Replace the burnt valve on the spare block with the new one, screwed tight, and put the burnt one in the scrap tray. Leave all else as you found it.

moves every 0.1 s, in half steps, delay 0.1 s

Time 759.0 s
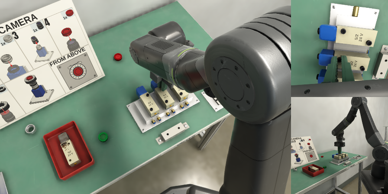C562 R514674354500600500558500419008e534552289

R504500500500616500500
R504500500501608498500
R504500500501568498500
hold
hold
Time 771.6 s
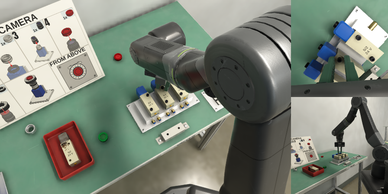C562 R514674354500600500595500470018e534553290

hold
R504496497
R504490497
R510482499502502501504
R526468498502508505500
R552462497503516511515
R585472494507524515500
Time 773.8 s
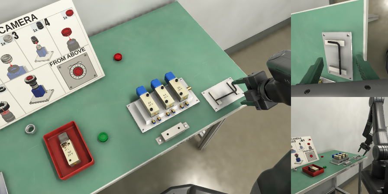C562 R580680353475587543543550425066e571548286

R498502499500502500460
R496506503500502500460
R494510503500504500460
R493516505500506500500
R492520507500506500465
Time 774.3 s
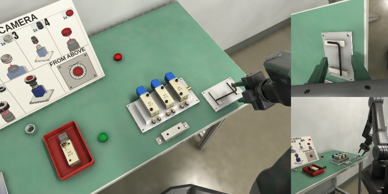C562 R579682354476587544541550424036e571549288

R493522508500504500500
R493522508502504501500
R493520508
R494518506
R495512504
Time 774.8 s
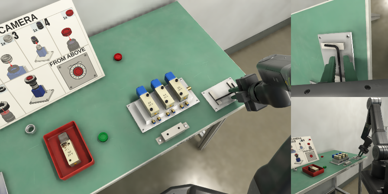C562 R577688357477586545538550423012e572552294

R496508503
hold
hold
R501498498500500500488
hold
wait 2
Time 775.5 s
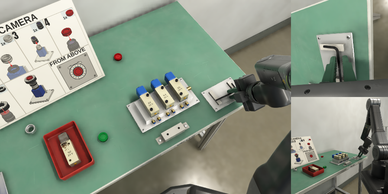C562 R577690357477586545538550423011e572553297

hold
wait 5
R498500499
hold
R498500499
hold
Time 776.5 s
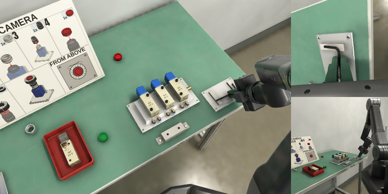C562 R577690357477586545538550423004e572553297

hold
R501470498493494496500
R500438496484488491500
R491416488475480484500
R479412484467474477500
R461432479463474473500
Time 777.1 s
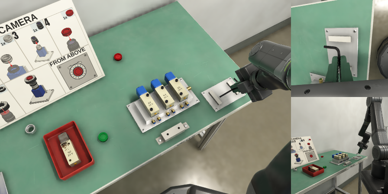C562 R575676356480594529551535422004e566548287

R444456474462472470500
R430474473463470468500
R426480473465470467500
R423482469467472464500
R422480467470472463500
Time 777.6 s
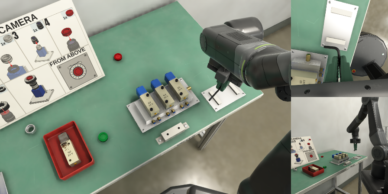C562 R558666349508599493575490435004e553546283

R421482466471472461500
R420482467474472461500
R419482469476472460500
R421482470477472458500
R418482471480472457500
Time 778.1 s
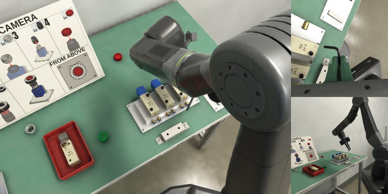C562 R536661340549584478576446464004e534551287

R419486474483472456500
R432500479486474458500
R452514483489476462500
R474524490493484471500
R490524497496490482500
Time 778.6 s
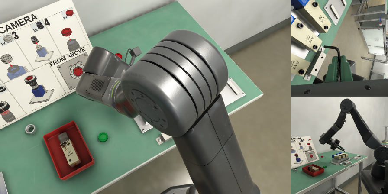C562 R517661334582555485554417490004e510563290

R500516500498494492500
hold
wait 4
R503498499
hold
hold
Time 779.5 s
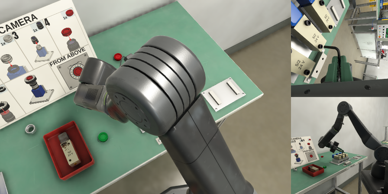C562 R517664334585550487550414492004e504567292

hold
R501502498500502500500
R501508498499502497500
R501510498500502496500
R501510498
R504508497500496500500
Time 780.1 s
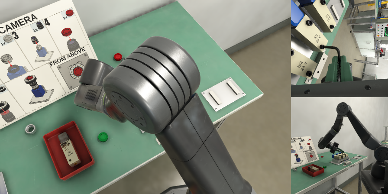C562 R517665334586548486548413492004e503569293

R505506498500488500500
R507504499500482500500
R507504499500480500500
R507504499499480502500
R506502501499480502500
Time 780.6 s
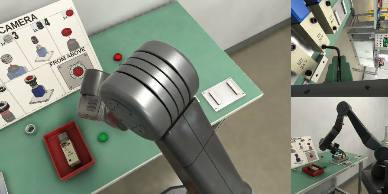C562 R518667334588548498548412498004e502568290

R506500501500480500500
R506502501500480500500
R506502501500480500500
R508504502500480500500
R506504501499484502500
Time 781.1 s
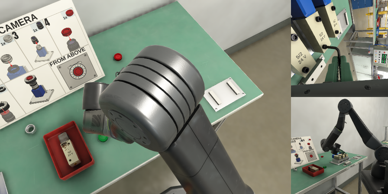C562 R519667334587548515547412507004e503565286

hold
hold
hold
R498504499497516501500
R494502499497530501500
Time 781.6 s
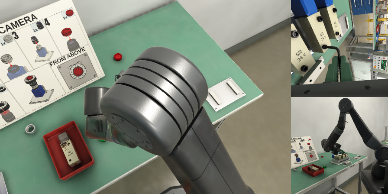C562 R519667334586548515548412508004e503565285

R496502500499524502500
R500500500501510503514
R501500498502504501509
hold
hold
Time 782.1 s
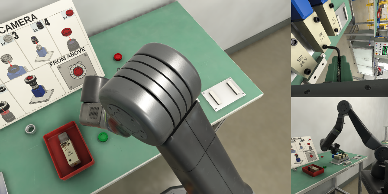C562 R518667334588548505548412502004e503566288

hold
hold
R503500499499500506500
R504502489496498532500
R505506478495498559500
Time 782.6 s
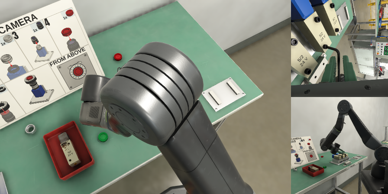C562 R518668333582557504557418504013e507563286

R505508471496498569503
R500510470496500571500
R498508470496500571500
R498506470497500569540
R498506467497500569500
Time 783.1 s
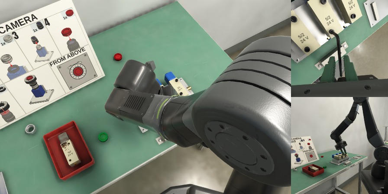C562 R519670326536593502593464507027e528548274

R495504468497502564500
R485500473499508538500
R469500481500516512500
R452502492499526502500
R442502507498538499500
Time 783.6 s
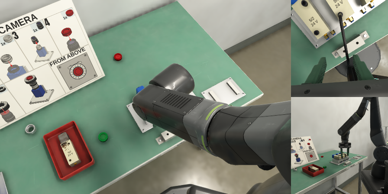C562 R513671319500600500600500498053e542543265

R440498522498546499500
R441496534499552502500
R446498544501554503500
R456502551502554501500
R465504556502556501500
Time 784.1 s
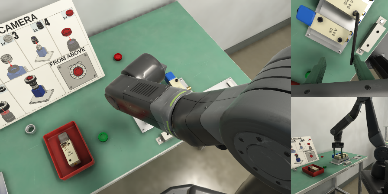C562 R498671327500600499588500453055e533546271

R471502562502556501500
R479502568502556501500
R485500574504554502500
R495500575504554502500
R506500576504554502500
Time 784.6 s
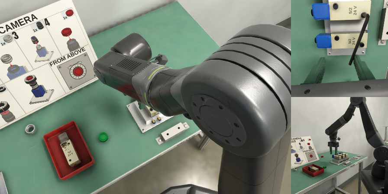C562 R492671344501600499546498411056e526552283

R519502577504554502500
R530504574506554501508
R539506567506554501500
R544504561504552500500
R552502556505548498500
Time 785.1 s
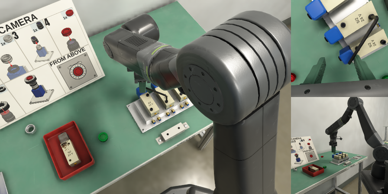C562 R498671358499600498499498400058e526556291

R555500549505544498500
R556498540504540497500
R557496534504536497500
R556496526504532497500
R555498521505528496500
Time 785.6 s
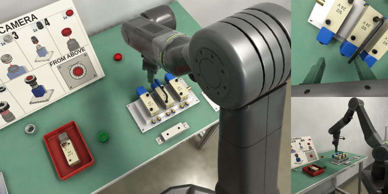C562 R509671366498600499458498409059e531557296

R550498516503522495500
R546500512502516496500
R540500510502512496500
R535500508503506495500
R528500506503500495500
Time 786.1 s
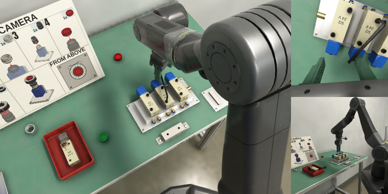C562 R515671368498600499440498420059e534556297

hold
hold
R490502506500462496500
R458502502503430495500
R445500497502426496500
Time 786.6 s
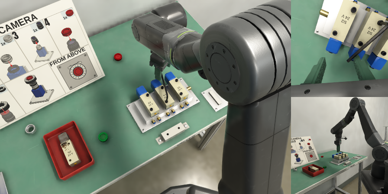C562 R514671368499600500453500412054e534556297

R444492490500438500500
R458476484500454500500
R476462478500460500493
R496460470500442504500
R513470464498418508484
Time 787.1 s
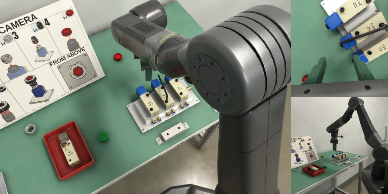C562 R502665365500600500505500400054e529556293

R526482462498404508500
R532492463496398507475
R536498463494396506500
R537500461493396505492
R537498461491396504500
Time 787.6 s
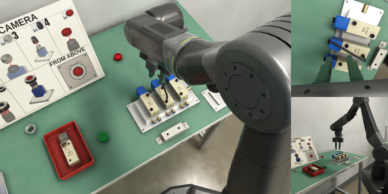C562 R509662354495600494584501445022e535551286

R533496465492400502500
R523498479496412500500
R513502489496430498500
R506502494498460499500
R502500496500488500503
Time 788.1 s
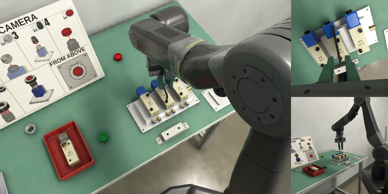C562 R515662348502599487598500522021e537549284

hold
hold
hold
R501498498500500500496
hold
hold
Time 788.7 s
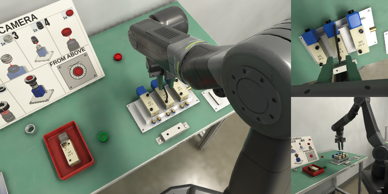C562 R515662348503599487597500524024e537549284

R504508493498496499490
R504516484496494498500
R504518480497494501500
R503518481497494501500
R503520486498496499500
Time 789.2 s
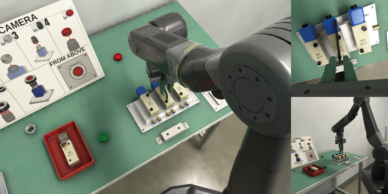C562 R516666345504599485596501528014e536550285

R502520492
R503512495
hold
hold
R501498498500500500486
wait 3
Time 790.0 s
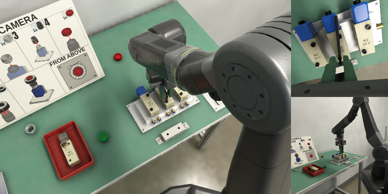C562 R516669344505599484596500529014e535551286

hold
hold
hold
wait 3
R504492497
R503484499502498501500
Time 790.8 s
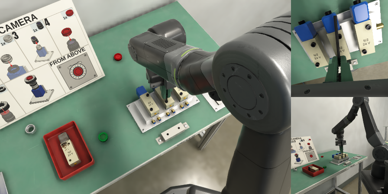C562 R516669344505599484596500529004e535551286

R501478503508486502500
R497478510513472505500
R492484518514456508500
R487492527511442506500
R484498533509438505500
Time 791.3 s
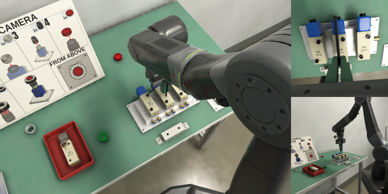C562 R514665348503600495581500558004e537549282

R483502534508438507500
R489508524506446506500
R495512513503458504500
R498508504501478503500
hold
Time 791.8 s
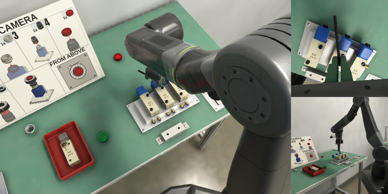C562 R511667354500600500550500587004e535550285

hold
R503498499500500500500
hold
hold
R504500505499508502500
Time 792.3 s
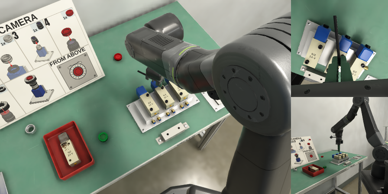C562 R511667354500600500549500587004e535550285

R509502509499514502500
R508504507499512502500
R504506502500508500500
R503508499
R501508498500506500500
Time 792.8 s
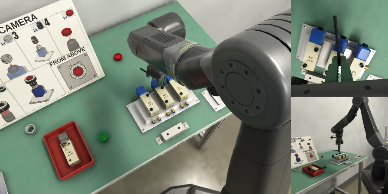C562 R512668355499600499556501583004e535551287

R503506499502514501500
R503506499502522501500
R503506499500528500500
R503506499500528500500
R501500498500494500500
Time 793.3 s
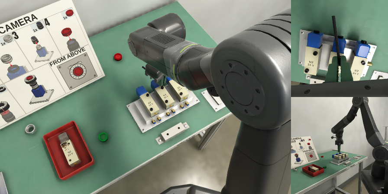C562 R513669356499600500570501572004e535551288

hold
hold
hold
hold
R501498498502498501500
R501500498502492501500
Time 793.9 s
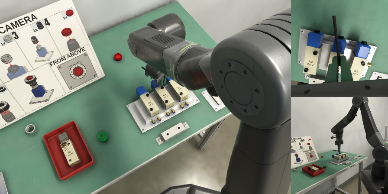C562 R513669356499600500566501575004e535551288

R501504498499486502500
R501506498499488502500
R501506498500494500500
hold
hold
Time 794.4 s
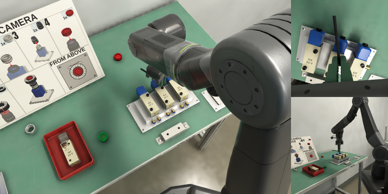C562 R512669355499600499559501580004e535551288

R501500498
hold
hold
hold
R501498498
hold
hold
hold
R501498498500500500527
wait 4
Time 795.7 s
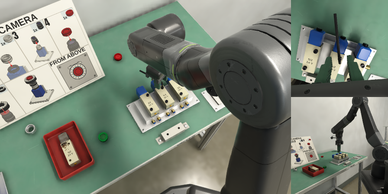C562 R512669355499600499559501580031e535551288

R489500508
R470502522501500498500
R456506531
R451510530
R454510530
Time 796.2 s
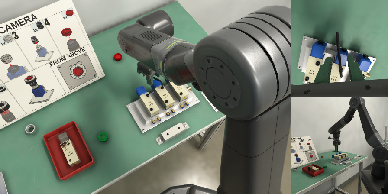C562 R505670361500600499559500580031e531554291

R458506532
R473502533502504501500
R491500534502512501500
R514498533500524500500
R535498533500536500500
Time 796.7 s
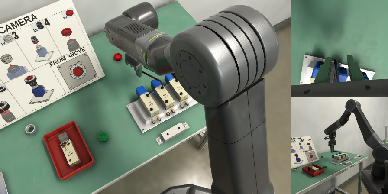C562 R497672370500600500565500576031e525560298

R547498530502546501500
R555500528502552501500
R560500519500556500500
R563500510500558500500
R566498500501558498500
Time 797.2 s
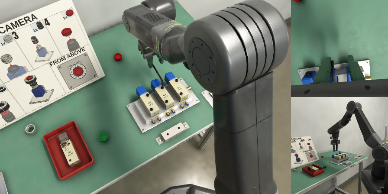C562 R511672377499600500594501533033e531561303

R567498494499558497500
R568500485499558497500
R565500477499558497500
R560500469499558497500
R557502463499556497500
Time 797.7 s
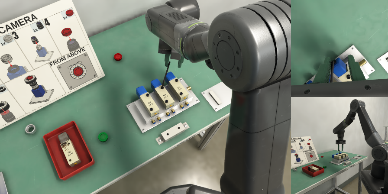C562 R525671375499600500599501483034e537558301

R551502453499556497500
R547502444497558496500
R541502438497556496500
R534502434496554498507
R525502434496552500500
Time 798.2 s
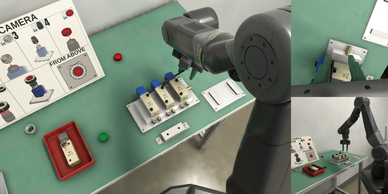C562 R535671365499600502575502434035e543552294

R516502433494548499500
R511502433495544497500
R506502435495540497500
R500502438494536499500
R495502443493532501500
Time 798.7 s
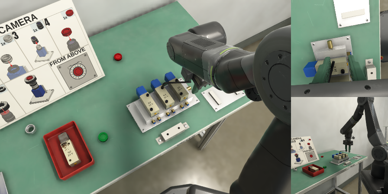C562 R538671352500600503539503408035e545548284

R492502448495526502500
R491502454496520500500
R492504461494514499500
R492504464493508501500
R492504468495504502500
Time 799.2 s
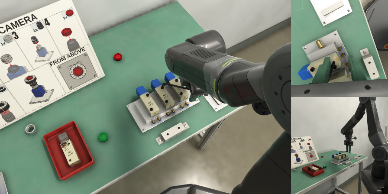C562 R536670346501600503516503401036e545546279

hold
R496506477
R496506477493496501500
hold
hold
R492506473493506501500
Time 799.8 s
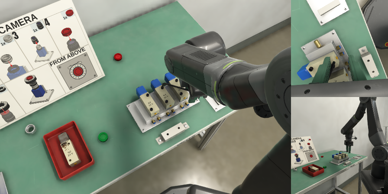C562 R536670345500600503514503401036e546546278

R487506465493518501500
R494506481494492499500
R512506511496450500500
R524506531495430502500
R526502544497434501500
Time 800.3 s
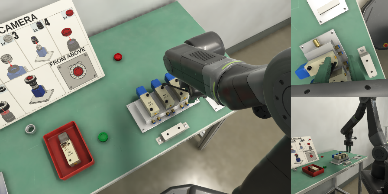C562 R536671345500600501522501403032e545546279

R517486539500448500500
R505466528501462498500
R495458513497456494500
R487464502490438485496
R483476493489428478500
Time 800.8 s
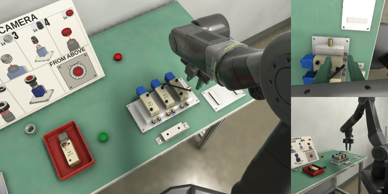C562 R539665354502600499567498426031e546547283

R480488487489426474495
R478494481494426469505
R477494480498426470500
R477492483503426470500
R477492488507426470496
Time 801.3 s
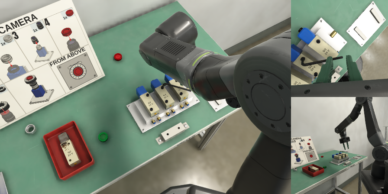C562 R533662350528596502595472487026e539548281

R474492490511426472500
R473492492514426474500
R473490492520428477500
R473490492523428478500
R478498495524440481500
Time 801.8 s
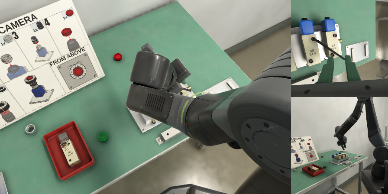C562 R525659348539583539571446544022e536545271

R488508498522460485503
R492512502522470489500
R494510503522472489500
R496512503522476489495
R498514504521482491500
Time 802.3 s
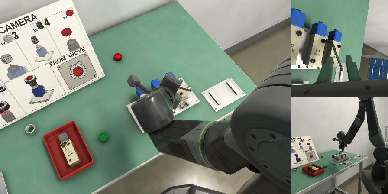C562 R521661347529566569540426554025e536545271

R500518504520488493500
R499520502520488493505
R499514502515490494500
hold
hold
